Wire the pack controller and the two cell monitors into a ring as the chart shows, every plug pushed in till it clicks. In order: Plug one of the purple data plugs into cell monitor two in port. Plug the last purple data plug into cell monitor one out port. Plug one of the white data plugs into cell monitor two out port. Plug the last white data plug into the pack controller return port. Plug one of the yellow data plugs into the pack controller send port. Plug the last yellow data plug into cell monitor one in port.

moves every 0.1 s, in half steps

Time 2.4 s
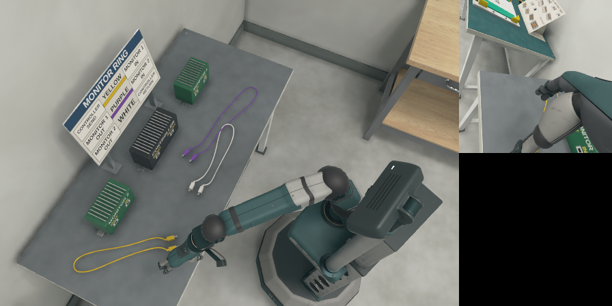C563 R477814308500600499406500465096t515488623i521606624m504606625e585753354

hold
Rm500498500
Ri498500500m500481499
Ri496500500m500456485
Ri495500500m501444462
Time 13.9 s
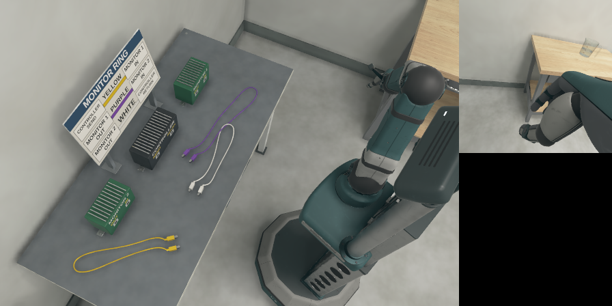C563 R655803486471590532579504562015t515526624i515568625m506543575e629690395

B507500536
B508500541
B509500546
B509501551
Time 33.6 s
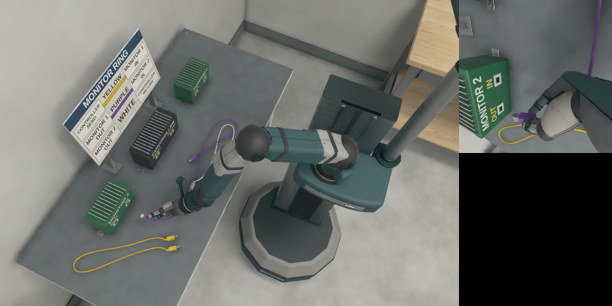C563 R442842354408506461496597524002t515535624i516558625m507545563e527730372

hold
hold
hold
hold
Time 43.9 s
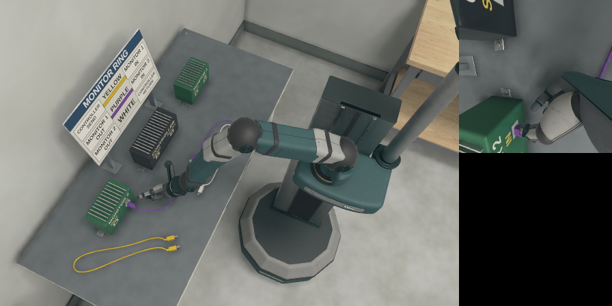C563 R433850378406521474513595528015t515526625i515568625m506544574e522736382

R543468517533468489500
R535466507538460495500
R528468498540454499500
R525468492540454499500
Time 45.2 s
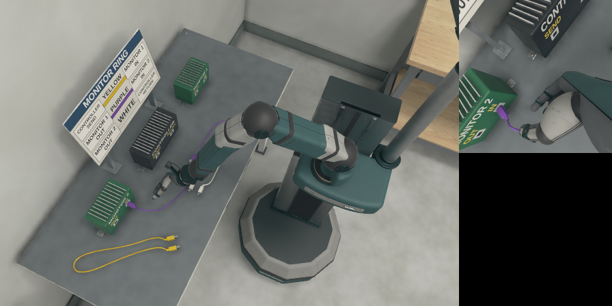C563 R445839376429544444489571570015t515526625i515568625m506544574e531720385

R485514491480522506500
R477524488471530508500
R471528484463536509500
R468530482457540510500
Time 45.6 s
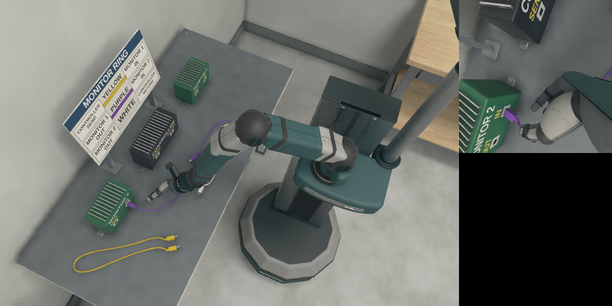C563 R439844374415527455500585552015t515526625i515568625m506544574e527727383

R467530485455540510500
R467532489459536511500
R467534493463530511500
R469532494471524510500
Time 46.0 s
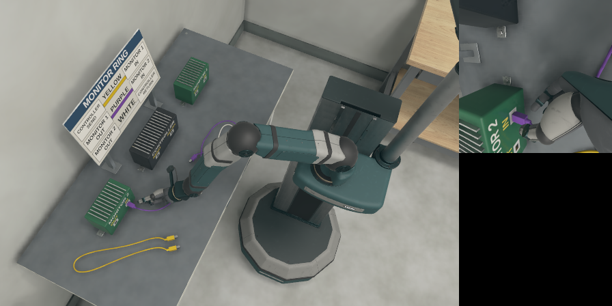C563 R431850372404509473502597524015t515526625i515568625m506544574e521738380

R472528496479516508500
R475518494487508507500
R479508494
R481504493498500504500
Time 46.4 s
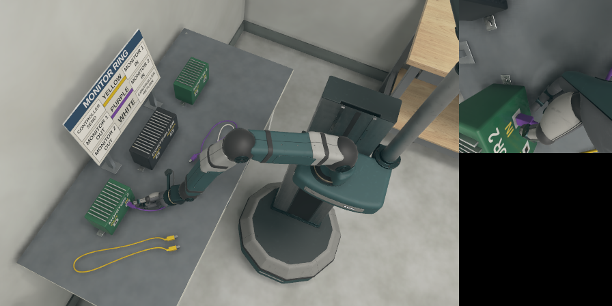C563 R426853371403503478499599516015t515526625i515568625m506544574e519745379

R483502493
R490500495500500502500
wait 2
R502500500500500500500
Rt501506500i500496500
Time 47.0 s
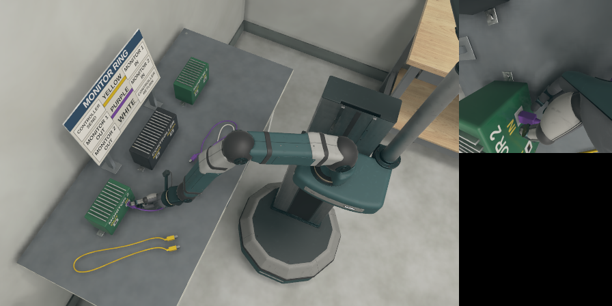C563 R424853370403501478497599515015t515526625i515568625m506544574e518747379

hold
R500500500i500496500
Rt500505500i500496500
Rt500505500i500496500
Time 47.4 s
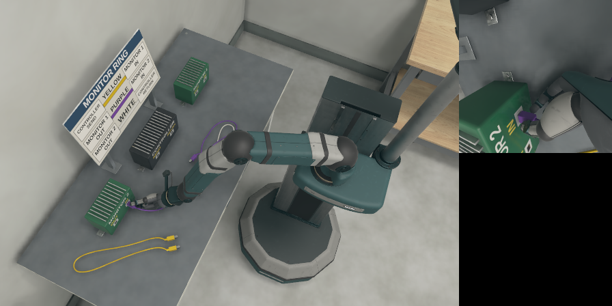C563 R424853370403501478497599515008t515532625i515565625m506544574e518747379

Ri500496500
Rt500500499i501495500
Rt500499499i501495500
Rt500506498i500496499
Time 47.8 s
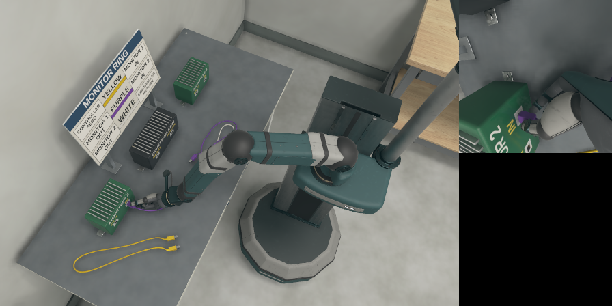C563 R424853370403501478497599515004t515532624i516560626m506544574e518747379

Rt501518495i502487495m500500498
Rt503528490i504478490m500500497
Rt503530488i505475488
Ri505474488m500500497
Rm500500497
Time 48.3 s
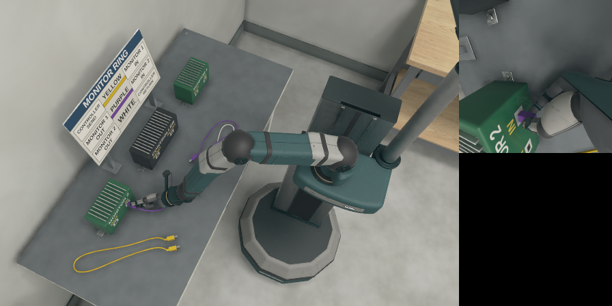C563 R424853370403501478497599515000t516536624i516559625m506544571e518747379

Rm500500497
Rm500500497
hold
Rm500500497
hold
R498500500
R496500502m500500497
R494500502
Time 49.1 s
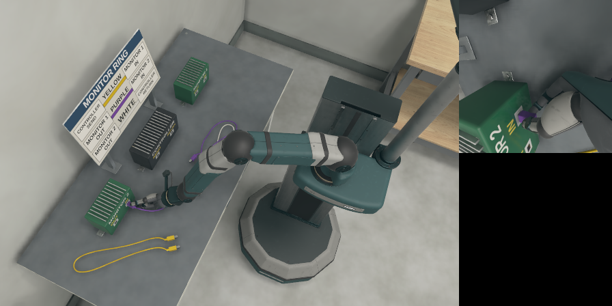C563 R424853370403501478497599515000t516536624i516559625m506544566e518747379

R492498503
R490498505
R488496505
R486496505
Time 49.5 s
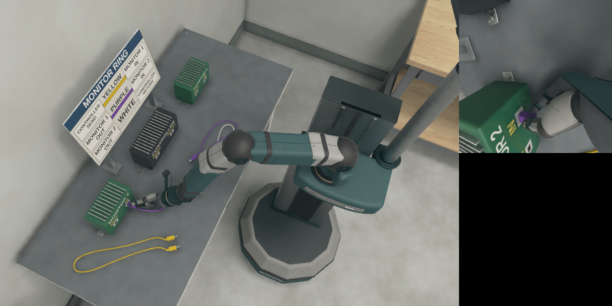C563 R424853370403501478498599515000t515536624i516559625m506544563e518747379

R484496505
R482496505500502502500
R482496505
R482496505
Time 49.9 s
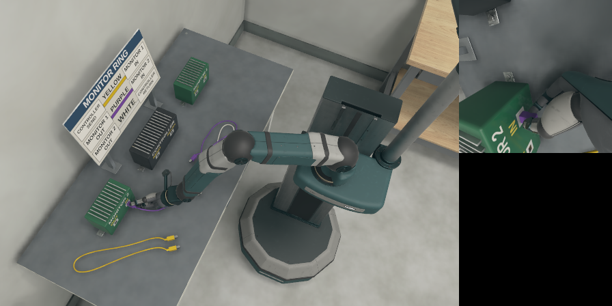C563 R423853371402501478498599515000t514537624i516559625m506544563e518747379

hold
hold
R488498503t503523491i504479491m500501499
R494498500500500502500t503520492i503482492
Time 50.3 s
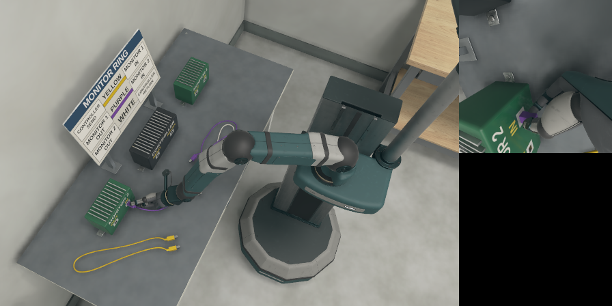C563 R423853371402501478498599515000t514536624i516559625m506545563e518747379

R498500500t503517494i503484494
R500500502t502516495i502486495
R500500502500500500500t501514495i502487495
R500500500i502488496
Rt501513496
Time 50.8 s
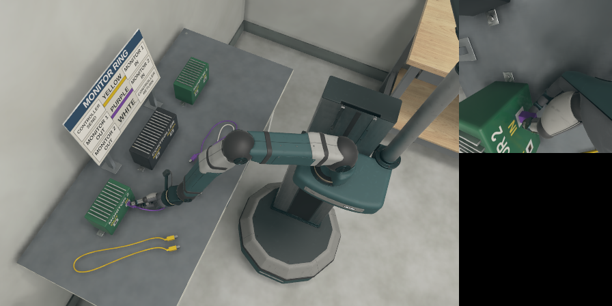C563 R424853371402500478497599515001t515536624i516560625m506545563e518747379

Rt501512496i502489496
Rt501509497i501492497
Rt500503499i500497499
Rt500499500i500501500
Rt500497500i500503500
Rt500495500i500505500
Rt500490500i500509500m500499505
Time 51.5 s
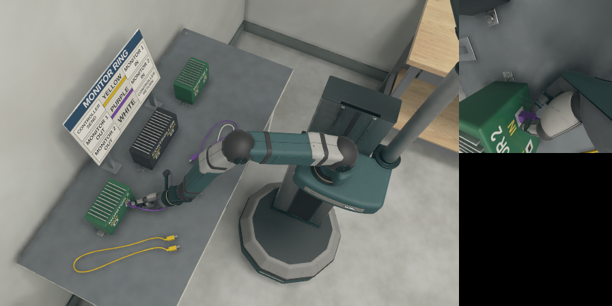C563 R424853371402500478497599515008t515532624i516564625m506545563e518747379

R500500502i499505500m500499504
Rt500495500m500498508
Rm500499507
Rm500500506
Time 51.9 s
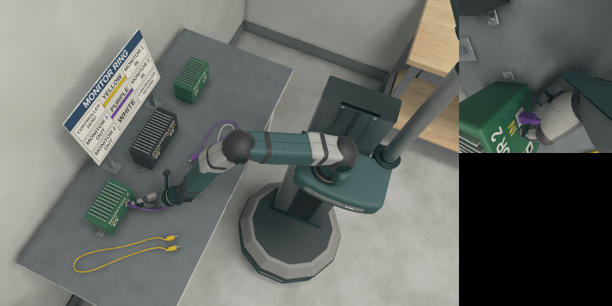C563 R424853371402500478497599515016t515525625i515568625m507543570e518747379

R502500502m500500502
R511498511500502498500m500500502
R524496520502502494500
R534490527507498491500
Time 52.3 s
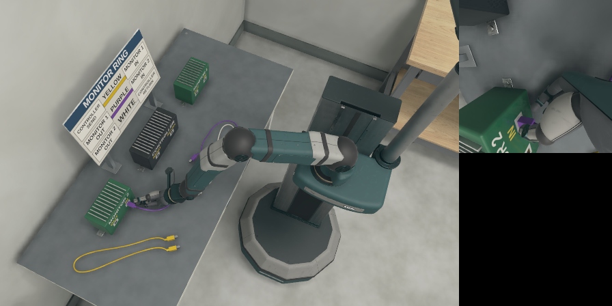C563 R427853374402504479500599516016t515525625i515568625m507543574e519745380

R541484531515494489500
R544476527525484488500
R544468519535474491500
R539466509542464495500
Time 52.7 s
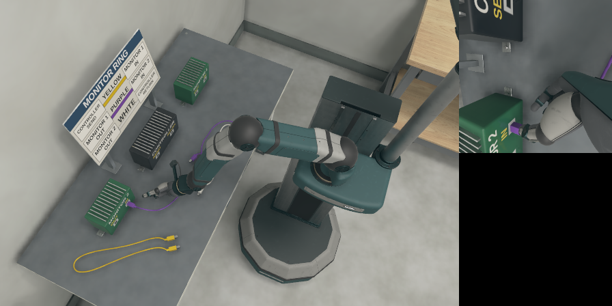C563 R436848378406515469504594534016t515525625i515568625m507543574e522735383

R530466500544460498500
R526468494544458500500
R523470492542460501500
R519474492534468501500
